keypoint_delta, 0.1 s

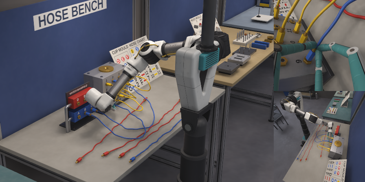R -131 1105 2305, 29 54 79, -32 83 -45, 1, tips 0 -12 198, -1 1 197, -7 2 196. Base. Camera 1159, 0 40 92, 100 0 0

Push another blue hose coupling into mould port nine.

R486496511521438534473562467t500542478i452471462m547474467 B500500500
